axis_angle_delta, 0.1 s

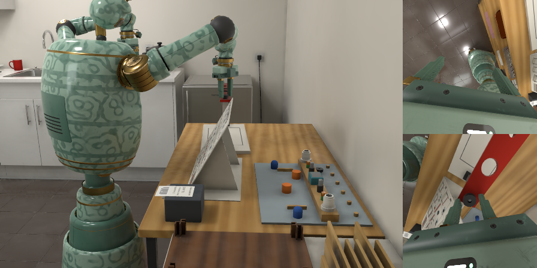R 524 -210 266, 0 0 -100, 100 -6 0, 40. L 394 295 369, 0 0 -100, 0 -100 0, 110. Base. Camera -787 -1381 609, 68 68 -28, 71 -71 -2

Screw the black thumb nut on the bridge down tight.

right position: 0.0 0.1 -0.3; rotation: 0.17 -0.16 0.97 2.1
left position: 0.0 0.0 0.0
base: 0.0 0.0 0.0
